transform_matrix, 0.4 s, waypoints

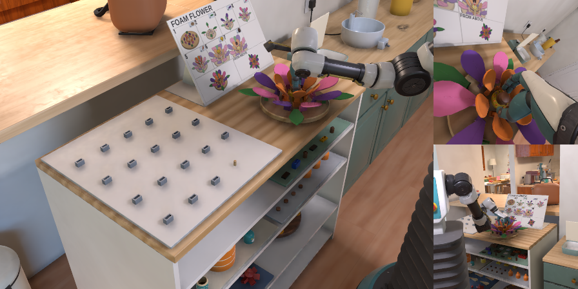R 447 -460 76, 0 0 -100, -29 -96 0, 42, tips 15 18 124, 24 75 125, 6 75 125, -10 40 63, -22 39 58. Base. Camera 796 781 774, -6 -80 -59, -100 8 -2
matrix: 0.957 -0.292 -0.001 0.447 -0.292 -0.957 0.004 -0.460 -0.002 -0.004 -1.000 0.076; gripper: 0.042; thumb: 0.015 0.018 0.124; index: 0.024 0.075 0.125; middle: 0.006 0.075 0.125; ring: -0.010 0.040 0.063; little: -0.022 0.039 0.058
base: 0.000 0.000 0.000

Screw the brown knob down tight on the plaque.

matrix: 0.883 0.470 0.000 0.448 0.470 -0.883 0.005 -0.460 0.003 -0.004 -1.000 0.076; thumb: 0.015 0.019 0.124; index: 0.023 0.075 0.125; ring: -0.010 0.040 0.065; little: -0.021 0.039 0.059
